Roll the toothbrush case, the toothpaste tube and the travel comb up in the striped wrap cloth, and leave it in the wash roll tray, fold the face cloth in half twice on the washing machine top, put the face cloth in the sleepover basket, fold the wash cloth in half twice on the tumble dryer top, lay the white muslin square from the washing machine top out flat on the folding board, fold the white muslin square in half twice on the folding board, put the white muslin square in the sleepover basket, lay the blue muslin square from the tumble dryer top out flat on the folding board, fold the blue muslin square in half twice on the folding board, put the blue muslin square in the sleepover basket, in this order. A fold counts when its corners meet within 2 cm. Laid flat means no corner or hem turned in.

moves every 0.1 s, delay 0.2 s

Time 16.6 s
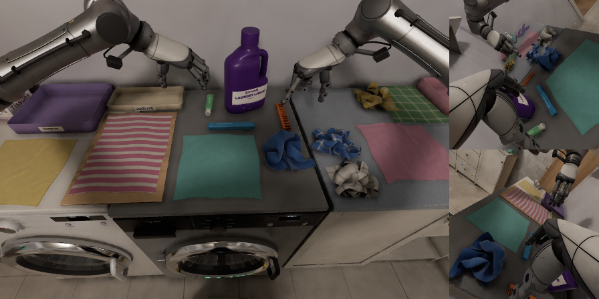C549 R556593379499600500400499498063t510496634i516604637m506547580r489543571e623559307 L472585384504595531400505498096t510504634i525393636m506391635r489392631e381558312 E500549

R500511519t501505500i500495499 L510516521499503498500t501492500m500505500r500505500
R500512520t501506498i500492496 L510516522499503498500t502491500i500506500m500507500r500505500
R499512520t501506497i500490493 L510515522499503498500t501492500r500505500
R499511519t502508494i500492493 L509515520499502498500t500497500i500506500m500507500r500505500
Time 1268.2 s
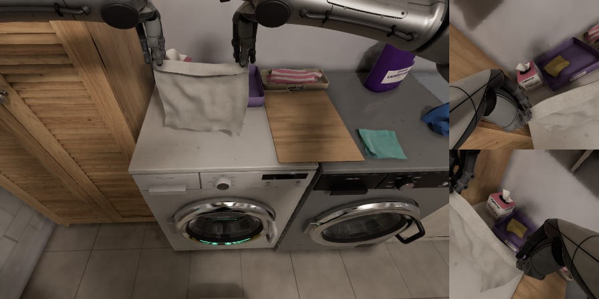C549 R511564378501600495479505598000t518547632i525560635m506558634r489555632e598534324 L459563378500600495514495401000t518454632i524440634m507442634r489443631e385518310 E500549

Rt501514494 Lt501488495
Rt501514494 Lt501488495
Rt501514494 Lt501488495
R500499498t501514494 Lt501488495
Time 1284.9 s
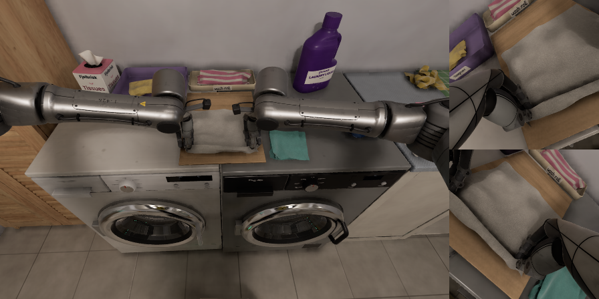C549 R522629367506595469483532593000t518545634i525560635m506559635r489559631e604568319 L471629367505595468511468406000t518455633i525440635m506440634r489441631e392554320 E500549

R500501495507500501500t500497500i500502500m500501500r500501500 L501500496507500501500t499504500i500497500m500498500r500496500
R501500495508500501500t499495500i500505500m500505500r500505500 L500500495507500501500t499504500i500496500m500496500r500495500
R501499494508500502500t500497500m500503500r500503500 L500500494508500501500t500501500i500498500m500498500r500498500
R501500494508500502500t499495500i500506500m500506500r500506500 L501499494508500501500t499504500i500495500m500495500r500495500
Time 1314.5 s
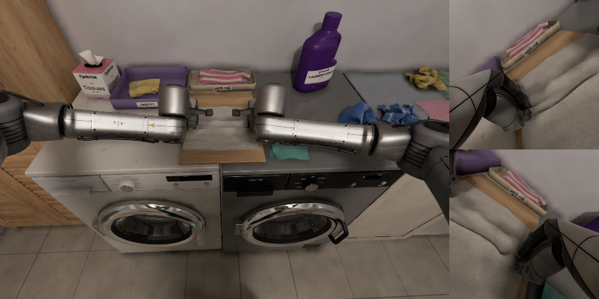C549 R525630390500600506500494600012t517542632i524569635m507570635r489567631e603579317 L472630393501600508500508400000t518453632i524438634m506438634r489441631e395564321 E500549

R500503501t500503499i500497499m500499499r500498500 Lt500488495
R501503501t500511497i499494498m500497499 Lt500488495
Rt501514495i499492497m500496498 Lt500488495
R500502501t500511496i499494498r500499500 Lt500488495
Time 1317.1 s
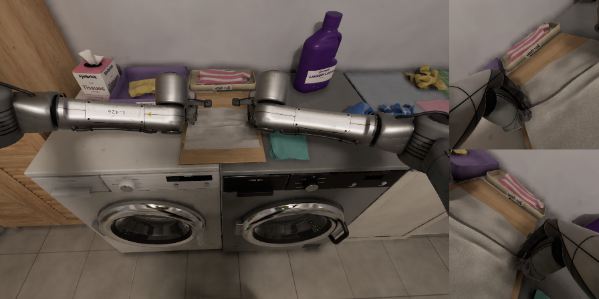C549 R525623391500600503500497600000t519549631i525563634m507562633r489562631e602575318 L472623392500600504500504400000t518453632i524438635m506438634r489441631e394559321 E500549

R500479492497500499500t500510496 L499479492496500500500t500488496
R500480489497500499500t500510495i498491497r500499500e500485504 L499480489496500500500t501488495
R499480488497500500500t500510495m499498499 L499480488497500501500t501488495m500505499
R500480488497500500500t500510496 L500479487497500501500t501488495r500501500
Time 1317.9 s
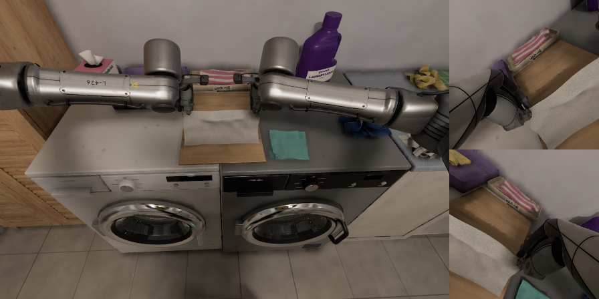C549 R525606384501600495500505600000t519549631i524563635m506561633r489560631e604564320 L471607384500600495500495400000t518452632i524438635m506438635r489442631e391546320 E500549

R501480488496500500500t500511496i499490497r500499500 L500480488497500500500t501487495m500506498r500501500
R500484490t500511496 L501484490497500500500t501486494e502486500
R500492494t500511495m500498499 L500492495t501486494e503491501
Rt500511495i498489496m500497499r500499500 Lt501486494i499511496e502498501
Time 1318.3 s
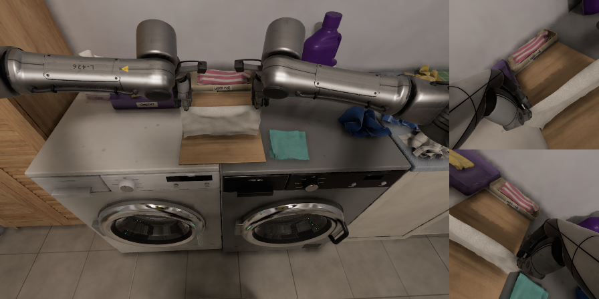C549 R525598380500600491500509600000t519550632i525564635m506561634r489560631e605559320 L471598379500600490500490400000t518452632i524438635m506438635r489443631e389541319 E500549

Rt500511495 Lt501486494
Rt500512495 Lt501486494
Rt500512495 Lt501486494
Rt500512495 Lt501486494
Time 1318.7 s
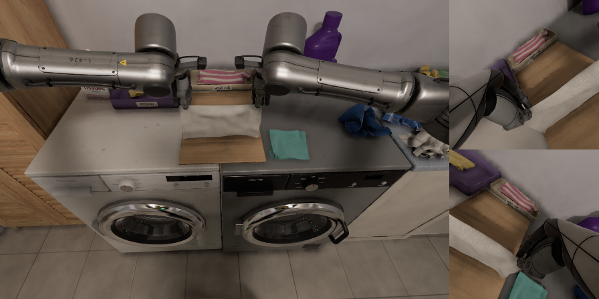C549 R525597379501599490500510599000t519550632i525563635m506561634r489559631e605558320 L471597379500599489500489401000t518453632i525438635m506438636r489443631e390538319 E500549

Rt501512495 Lt501486494
R500499499t501512495 Lt501486494
Rt501512495 Lt501486494
Rt501512495 Lt501486494
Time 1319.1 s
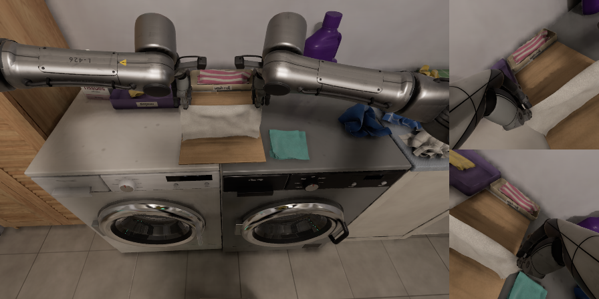C549 R525597379501599490500510599000t519550632i525563635m506561634r489559631e605558320 L471597379500599489500489401000t518453632i525438635m506438636r489443631e390538319 E500549

Rt501512495 Lt501486494
Rt501512495 Lt501486494
Rt501512495 Lt501486494
Rt501512495 Lt501486494
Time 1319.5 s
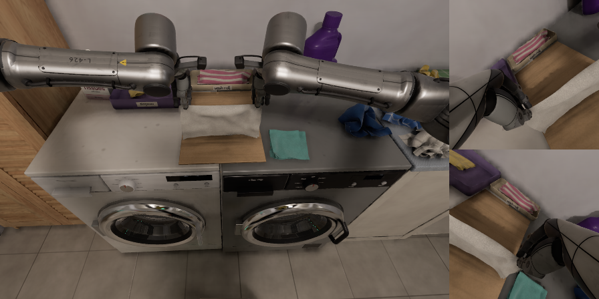C549 R525597379501599490500510599000t519550632i525563635m506561634r489559631e605558320 L471597379500599489500489401000t518453632i525438635m506438636r489443631e390538319 E500549

Rt501512495 Lt501486494
Rt501512495 Lt501486494
Rt501512495 Lt501486494
Rt501512495 Lt501486494
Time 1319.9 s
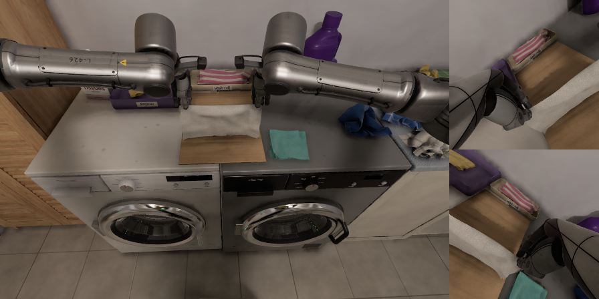C549 R525597379501599490500510599000t519550632i525563635m506561634r489559631e605558320 L471597379500599489500489401000t518453632i525438635m506438636r489443631e390538319 E500549

Rt501512495 Lt501486494
Rt501512495 Lt501486494
Rt501512495 Lt501486494
Rt501512495 Lt501486494
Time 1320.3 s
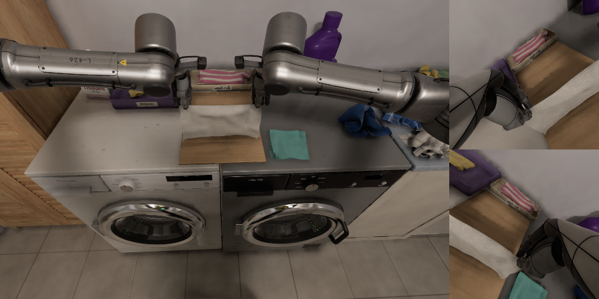C549 R525597379501599490500510599000t519550632i525563635m506561634r489559631e605558320 L471597379500599489500489401000t518453632i525438635m506438636r489443631e390538319 E500549

Rt501512495 Lt501486494
Rt501512495 Lt501486494
Rt501512495 Lt501486494
Rt501512495 Lt501486494
Rt501512495 Lt501486494
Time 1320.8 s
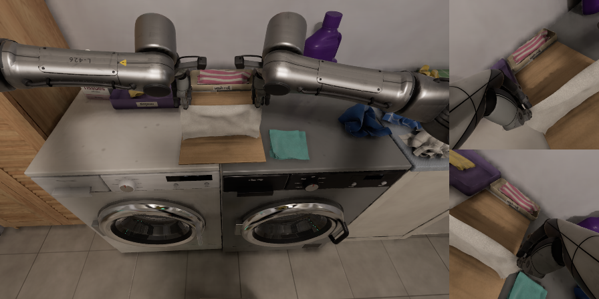C549 R525597379501599490500510599000t519550632i525564635m506561634r489559631e605558320 L471597379500599489500489401000t518453632i525438635m506438636r489443631e390538319 E500549

Rt501512495 Lt501486494
Rt501512495 Lt501486494
Rt501512495r500499500 Lt501486494
Rt501512495 Lt501486494
Rt501512495 Lt501486494
Rt501512495 Lt501486494
Rt501512495 Lt501486494
Rt501512495 Lt501486494
Rt501512495 Lt501486494
Rt501512495 Lt501486494
Rt501512495 Lt501486494
Rt501512495 Lt501486494
Rt501512495 Lt501486494
Rt501512495 Lt501486494
Rt501512495 Lt501486494
Rt501512495 Lt501486494
Rt501512495 Lt501486494
Rt501512495 Lt501486494
Rt501512495 Lt501486494
Rt501512495 Lt501486494
Rt501512495 Lt501486494
Rt501512495m500497499 Lt501486494
Rt501512495 Lt501486494
Rt501512495 Lt501486494
Rt501512495 Lt501486494
Rt501512495i498488496 Lt501486494
Rt501512495 Lt501486494
Rt501512495 Lt501486494
Rt501512495 Lt501486494
Rt501512495m500497499 Lt501486494
Rt501512495 Lt501486494
Rt501513495 Lt501486494
Rt501513495 Lt501486494
Rt501513495 Lt501486494
Rt501513494i498487496m500496499r500499500 L500499498t501486494
R500499490499500500500t501513494 L500499489499500500500t501486494
R499500477497500500500t501513494m500496498e504496498 L500500477497500500500t501486494
R499500469496500500500t501514494m500496498r500499500e505498497 L500500469496500500500t501486494
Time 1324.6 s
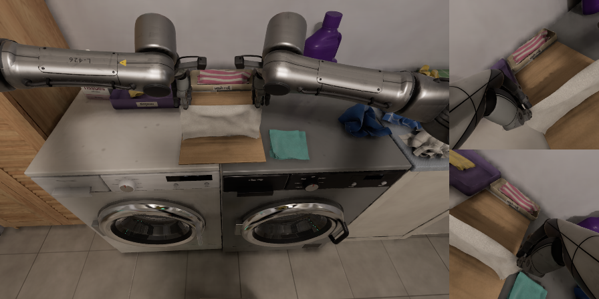C549 R525597379501599490500510599000t519550633i524563636m506560635r489557631e605558320 L471597378500599489500489401000t518452632i525438635m506438636r489443631e390538319 E500549

R500500467495500500500t501514494e505499497 L500500467496500500500t501486494
R500501468495500500500t501514494 L500500468496500500500t501486494
R500501469495500500500t501514493 L500501469495500500500t501486494
R500501469495500500500t501514493 L500501469495500500500t501486494
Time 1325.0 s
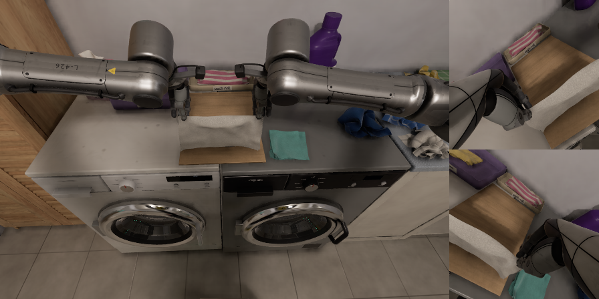C549 R525598366500599484500516599000t518550633i524563636m506560634r489556631e608558319 L471598366500599484500484401000t518452632i525438635m506438636r489443631e387537317 E500549

R501501468495500499500t501514494 L500501468495500501500t501486494
R501500467495500499500t501515494 L500500468495500501500t501486494
R501500467494500500500t501515494 L500500468495500500500t501486494
R500504471495500500500t501515494 L501504472495500500500t501486494
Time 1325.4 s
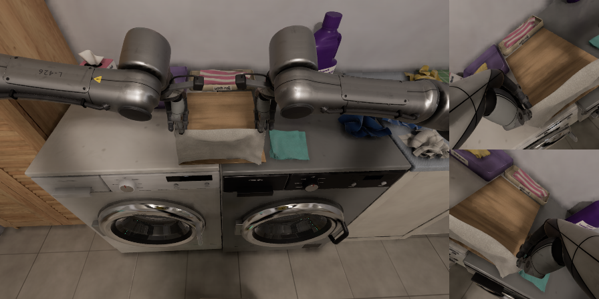C549 R525598353501598478500522598000t518549633i524562636m506559634r489556631e611558317 L471599352500598478500478402000t518452632i525438635m506438636r489443631e384537315 E500549

R500510477495500500500t501514494 L501509477495500500500t501486494
R500519483495500500500t501514493 L500518483495500500500t501486494
R500526489495500500500t501514493i499487495 L500526489496500500500t501486494
R500530492495500500500t501514494 L500530493496500500500t501486494e503516503
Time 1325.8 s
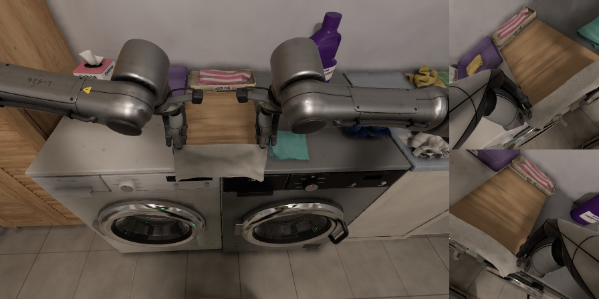C549 R525601342500596472500528596000t518550633i524563636m506560634r489556631e612560317 L471602342500596472500472404000t518452632i525438635m506439635r489443631e383537314 E500549

R500530493496500500500t501515494 L500530493496500500500t501486494
R501521495498500500500t501515494 L500521495497500500500t501486494
Rt501514494 Lt501486494
R500500498t501514494 L500500498t501486494
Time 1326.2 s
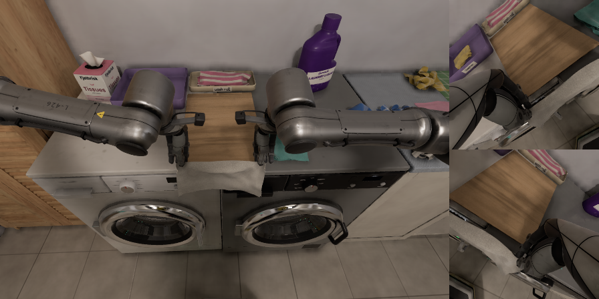C549 R525615338500594465500535594000t519550632i526562636m506560634r489556631e612568314 L471615338500594466500466406000t518452632i525439635m506440635r489443631e383545314 E500549

Rt501514494 L500499498t501486494
R500499499t501514494 Lt501486494
Rt501514494 Lt501486494
Rt501514494 Lt501486494
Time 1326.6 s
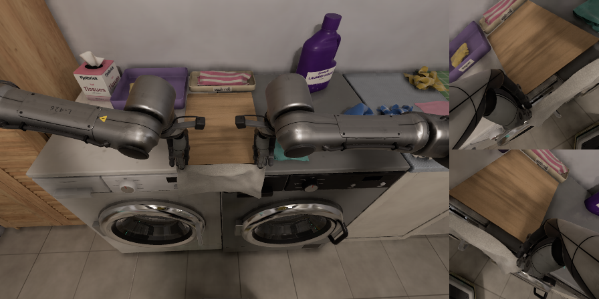C549 R525616338500594465500535594000t519550632i526562636m506560634r489556631e612570314 L471616338500594465500465406000t518452632i525439635m506440635r489443631e383547315 E500549

R500500500t501514494 L500499500t501486494
R500503505t501514494 L500503505t501486494
R500508512t501514494 L501508512t501486494
R500511516t501514494 L501511516t501486494
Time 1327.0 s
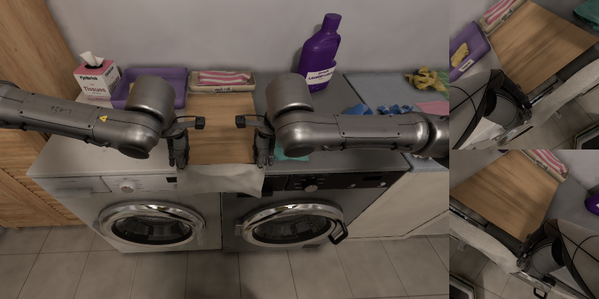C549 R525616339500594465500535594000t519550633i526562636m506560634r489556631e612570314 L471616338500594465500465406000t518452632i525439635m506440635r489443631e383547315 E500549

R499511517t501514494 L500511517t501486494
R499507516t501514494 L500508517t501486494
R500504517t501514494 L500504518t501486494
R500502518500500500500t501514494 L500501519500500499500t501486494
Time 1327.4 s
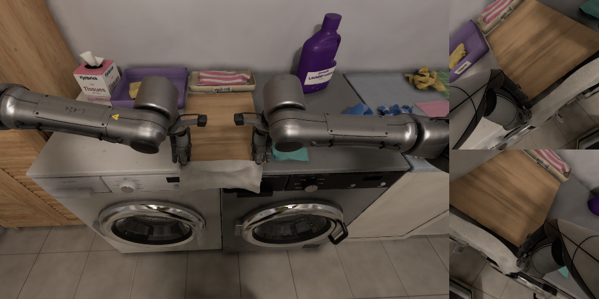C549 R524621346500594465500535594000t519550632i526562636m506560634r489556631e611571314 L471621345500594465500465406000t518452632i525439635m506440635r489443631e384549316 E500549

R500501519t501514494 L500500520t501486494
R500500519500500500500t501514494 L500500520500500500500t501486494
R500500519500500500500t501514494 L500500519499500500500t501486494
R500500519499500500500t501514494 L500500519t501486494
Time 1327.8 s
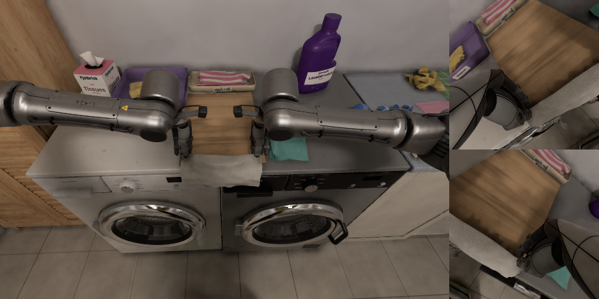C549 R525622354501593464500536593000t519550632i526562636m506560634r489556631e609571316 L471622354501593464500464407000t518452632i525439635m506440635r489443631e386550317 E500549

R500500519t501514494 L499500519t501486494
R500500520t501514494 L500500519500500500500t501486494e509499506
R500500520500500500500t501514494 L500500519499500500500t501486494e511498507
R500500519t501514494 L500501519t501486494
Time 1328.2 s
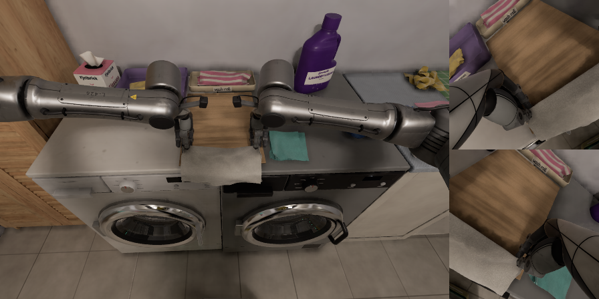C549 R525622362501593463500537593000t519550632i526562636m506560634r489556631e606571318 L471623362500593463500463407000t518452632i525439635m506440635r489443631e389551319 E500549

R500500519500500500500t501514494 L500500519t501486494
R500501519499500500500t501514494 L500501519500500500500t501486494
R500501519t501514494 L500500520499499500500t501486494
R500502519499500500500t501514494 L500501520499499500500t501486494
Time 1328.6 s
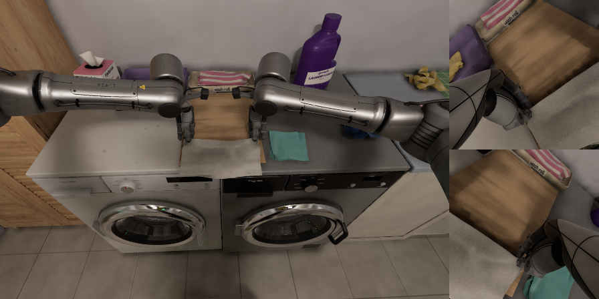C549 R524623371501592461500539592000t519550632i526562636m506560634r489556631e602570320 L471623371500592461500461408000t518452632i525439635m506440635r489443631e393550321 E500549

R499502519498500500500t501514494 L500502519498500500500t501486494
R499502519498501500500t501514494 L498502519498500500500t501486494
R499502519498500500500t501514494 L499503518498500500500t501486494
R499502519499500500500t501514494 L499503518498500500500t501486494
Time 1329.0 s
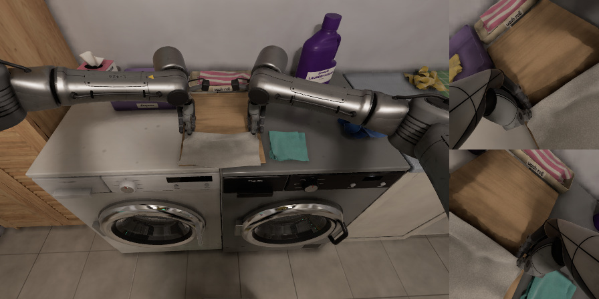C549 R524624380501591458500542591000t519550632i526562636m506560634r489556631e597569322 L471624379501591458500458409000t518452632i525439635m506440635r489443631e398551324 E500549

R499502519499500500500t501514494e482496508 L499502518t501486494
R499503519498500500500t501514494e481496507 L499502518499500500500t501487494
R499502518498500500500t501514494e480496507 L499502518498500500500t501487494
R499501511t501514494e485499505 L499501512t501487495
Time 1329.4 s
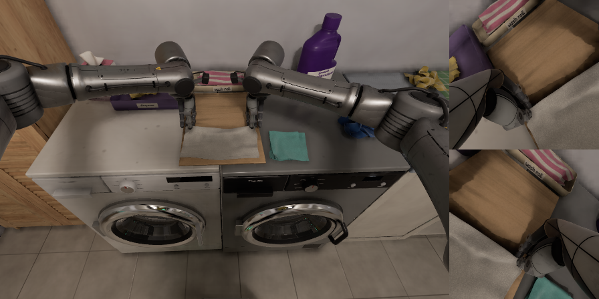C549 R524626388501589455500545589000t519550632i526562636m506560634r489556631e590568325 L470626388501589455500455411000t518452632i525439635m506440635r489443631e403552326 E500549

Rt501514494 Lt501486495
Rt501514494 Lt501486495
Rt501514494 Lt501486494
Rt501514494 Lt501486494r500501500
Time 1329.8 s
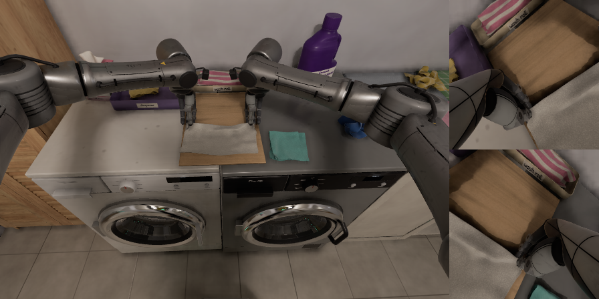C549 R523626392501589454500546589000t519550632i526562636m506560634r489556631e585567327 L470627392501588453500453412000t518452632i525438635m506440635r489443631e408553327 E500549

Rt501514494 Lt501486494
Rt501514494 Lt501486494
Rt501514494 Lt501486494
Rt501514494 Lt501486494
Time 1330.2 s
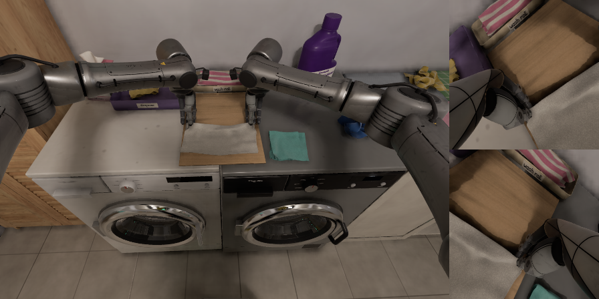C549 R523626392501589454500546589000t519550632i526562636m506560634r489556631e586567327 L470627392501589454500454411000t518452632i525438635m506440635r489444631e408553328 E500549

Rt501514494 Lt501486494
R501499500t501514494 Lt501486494
R502501502501500500500t501514494 L501501502501500500500t501486494
R502502504502500500500t501514494 L502502505502500500500t501486494
R503503505503500500500t501514494 L503503506503500501500t501486494
R503503506503500501500t501514494 L503503505503500501500t501486494
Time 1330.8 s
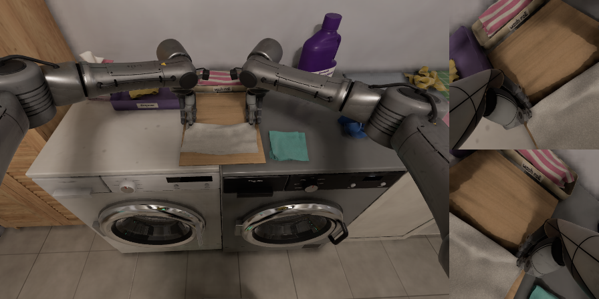C549 R524627393501589455500545589000t519550632i526562636m506560634r489556631e586567327 L470627393501589454500454411000t518452632i525438635m506440635r489444631e408554328 E500549

R504503505503500501500t501514494 L502502505503500500500t501486494
R503503504503500500500t501514494 L502502505503500500500t501486494
R502502502t501514494 Lt501486494
Rt501514494 L501500500t501486494
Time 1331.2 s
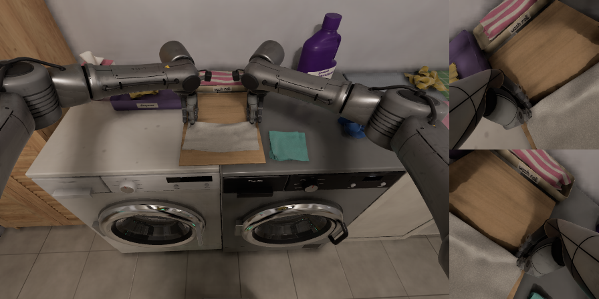C549 R525628396500591458499542591000t519550632i526562636m506560634r489556631e586568327 L471628396500591458500458409000t518452632i525438635m506440635r489444631e410555328 E500549

Rt501514494 L500499499t501486494
Rt501514494 Lt501486494
Rt501514494 Lt501486494
Rt501514494 Lt501486494
Rt501514494 Lt501486494
Rt501514494 L500499498t501486494
Rt501514494 Lt501486494
Rt501514494 Lt501486494
Rt501514494 Lt501486494
Rt501514494 Lt501486494
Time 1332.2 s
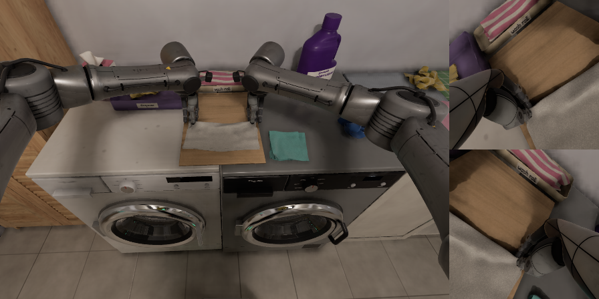C549 R525629397500591459499541591000t519550632i526562636m506560634r489556631e586569327 L471629396500591459500459409000t518452632i525438635m506440635r489444631e410555328 E500549

Rt501514494 Lt501486494
R500498499t501512495i497489496 L500498499t501488495i498510497r500499500
R500498500t500503498i498493497m500498499r500503500 L500498500t500496498i499506498m500502499r500497500
Rt498492501i499499499m500502501r500506500 Lt498507501i500500499m500498500r500493500
R499498500t498488502i499502500m501504501r500508500 L501498500t498510502i500498500m500496500r500493500
R500498501t498488502i499501500r500505500 L501498501t498511502
R500498501t498491501i500505500m500505500r500505500 L501498501t499509501i500495501m500495500r500495500
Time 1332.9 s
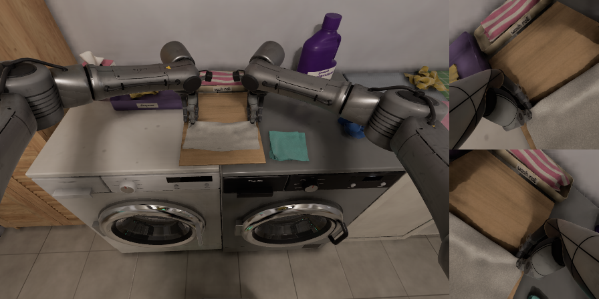C549 R525629397500591459499541591000t518546633i525561635m506560635r489560631e586569327 L471629397500591459500459409000t518455633i525439634m506439635r489439631e411555328 E500549

R500498500t499496500i500502500m500502500r500502500 L500498501t499504500i500497500m500497500
R499498500501501500500t499496500i500505500m500505500r500505500 L500498501t499504500i500495500m500495500r500495500
R499497501t500498500i500502500m500502500r500503500 L500497501t500501500i500498500m500498500r500498500e505498501
R500496502t499496500i500505500m500505500r500505500 L500495502501500500500t499504500i500495500m500496500r500495500e505497502
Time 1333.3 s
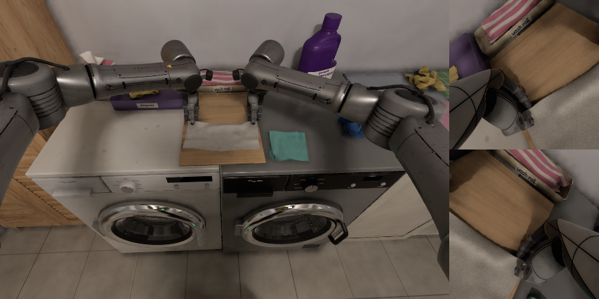C549 R525628398500591459500541591014t516535634i525565635m507565635r489566631e585568327 L471628398500591459500459409015t516465634i525434635m506434635r489433631e411555329 E500549

R500494503t500498500i500502500m500502500r500502500 L500494503t500503500i500498500m500498500r500498500e506498502
R500493503501500500500t499495500i500505500m500505500r500505500 L500494503501500500500t499506500i500495500m500495500r500495500
R500493503t500498500i500502500m500502500r500502500 L500494503t500502500i500498500m500498500r500498500
R500495502501500500500t499495500i500505500m500505500r500505500 L500495502501500500500t499504500i500495500m500495500r500495500
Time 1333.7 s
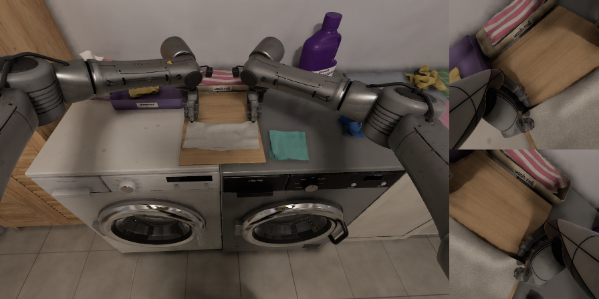C549 R525626399500592460500540592022t515531634i524570635m507570635r489571631e584568327 L472626399500591460500460409023t515469634i525430635m506430635r489429631e412553329 E500549

R500495501t499495500i500505500m500505500r500504500 L500495502t499504500i500496500m500496500r500496500
R500497500501500500500m500504500
Rt500498500
hold
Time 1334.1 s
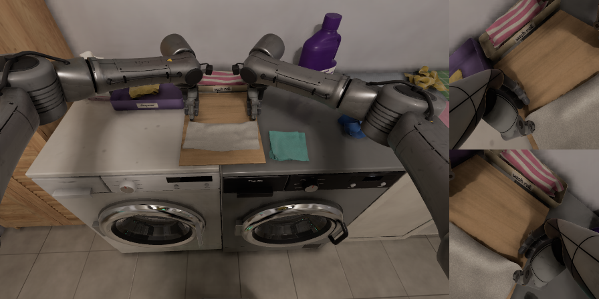C549 R525625401500592461500539592034t514526634i525576635m507576635r489576631e584566328 L472625401500592460500460408034t514474634i525424635m506424635r489424631e413553329 E500549

hold
R499493492503493501500t500499500i500501500m500501500r500501500 L502492498503506499500t500501500i500499500m500499500r500499500
R497486487505487501500r500502500 L504486497506513498500
R497483484506484501500m500501500 L505482496507516498500t500501500i500498500m500498500r500498500
R497483484506484502500t500498500i500501500m500501500 L504483496506516498500t500501500r500499500
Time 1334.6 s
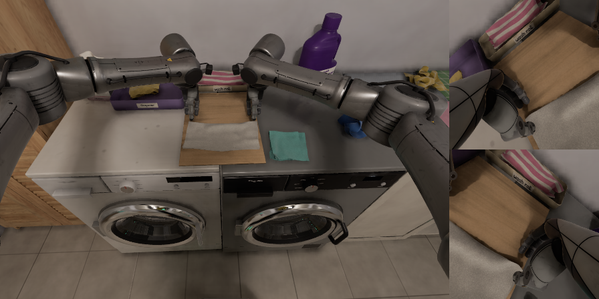C549 R525624400501593463497537593036t514525634i525577635m507577635r489577631e586566327 L472624400499592462497462408036t514475634i525424635m506423635r489423631e412552329 E500549

R497484485506484502500m500501500r500501500 L504484497506515498500t500501500r500499500
R497485486505485502500i500501500m500501500r500501500 L504485498506515498500t500502500i500499500m500499500r500499500
R497485485505485502500t500499500i500501500m500501500r500501500 L504484497506515498500
R497485484505484502500 L504484497506516498500r500499500
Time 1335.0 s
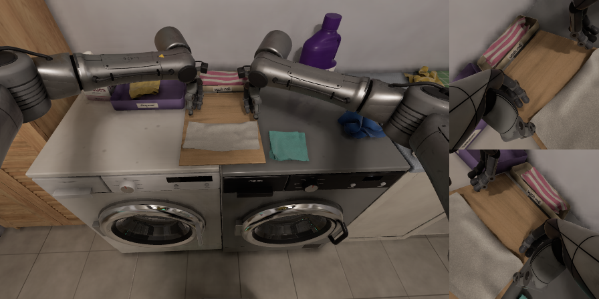C549 R524617394507596473474528593039t514523634i525578635m507578635r489579631e594565325 L474617400494596472474471408039t514476634i525422635m506422635r489421631e407550328 E500549

R495487485505484502500e511494496 L505487496505516498500e496495498
R493490487503484502500 L508491495504516498500
R492493488502484503500 L509494495503516497500
R490495488502484503500 L509496495502516497500
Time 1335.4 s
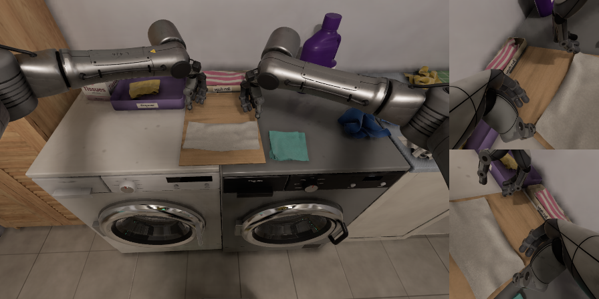C549 R522612389510598483453520586041t514522634i525579635m507579635r489580631e601563322 L476612400491598482453480414041t514478634i525421635m506421635r489420631e403548326 E500549

R490496488502484503500 L509496495502516497500
R490497487502483503500 L509496494502517497500
R490497487502483503500 L509496494502517497500
R490496488501484503500 L510496494502516497500
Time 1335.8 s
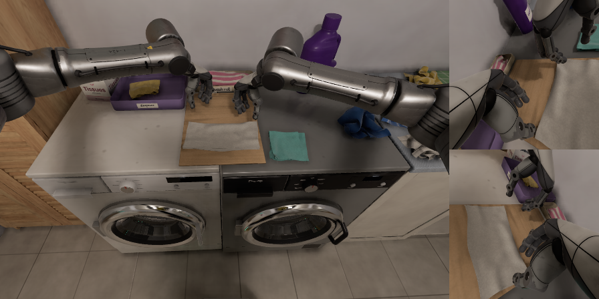C549 R518610384510599489433515573041t514522634i525579635m507579635r489580631e603563321 L480610399491599488433485427041t514478634i525421635m506421635r489420631e402548325 E500549

R490496488501484503500 L509496494502516497500
R489496488502483503500 L509496494502516497500
R489496488502483503500 L509496495502516498500
R490496488502484503500 L509496495502516498500
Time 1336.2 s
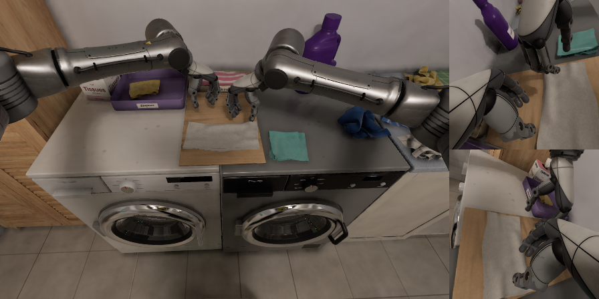C549 R514609380508600494417510554041t514522634i525579635m507579635r489580631e604563320 L484609397493600493417490446041t514478634i525421635m506421635r489420631e402549326 E500549

R489498489501484503500 L510498495501517497500
R488500491501484503500 L511500496501517497500e515506506
R486501493501483503500 L512502497501516497500e516505506
R486503493500483502500 L513503497500516497500
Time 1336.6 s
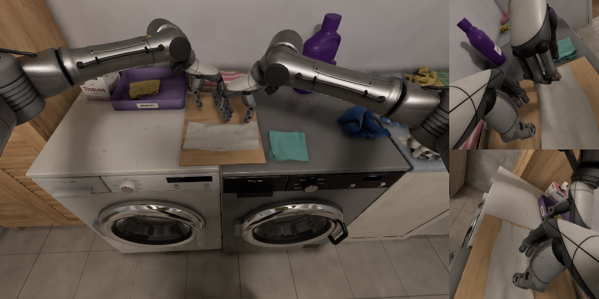C549 R509608375505600498406505533041t514522634i525579635m507579635r489580631e603564321 L488608395495600498406495467041t514478634i525421635m506421635r489420631e404551327 E500549

R485504494500483502500 L513504497500517498500
R486502495500485503500 L512503497500516498500
R491501496500491502500 L508502497500509498500
Re495498502 L503500498500503499500
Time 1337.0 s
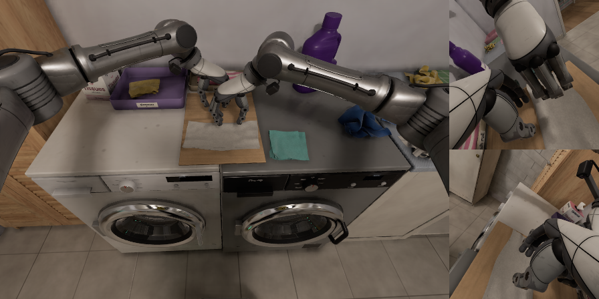C549 R503608373501600500400501508041t514522634i525579635m507579635r489580631e598565323 L493608394499600499400499491041t514478634i525421635m506421635r489420631e411553329 E500549

R499499498
R500499498500500500500
hold
hold
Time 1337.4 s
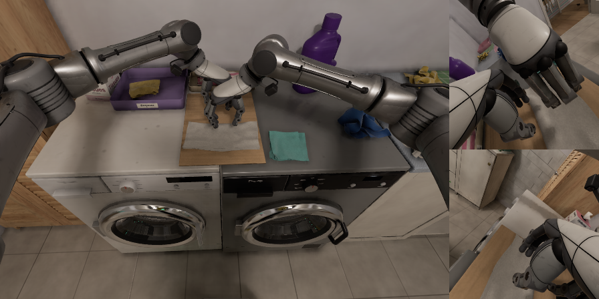C549 R500610372499600500400499500041t514522634i525579635m507579635r489580631e596565324 L496610394501600499400501500041t514478634i525421635m506421635r489420631e414555330 E500549

L499499499
L499499499
L499499499
hold
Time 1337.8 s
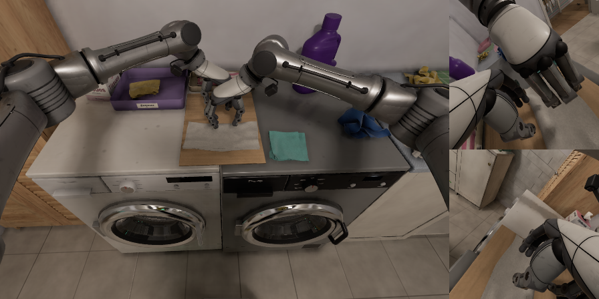C549 R500610372499600500400499500041t514522634i525579635m507579635r489580631e596565323 L496610394501600499400501500041t514478634i525421635m506421635r489420631e414555330 E500549

hold
R498507499 L502507499501501501500
R496516498500502500500 L504514498
R496520498 L504518497500502500500
R496519498501502500500 L504517497500502500500
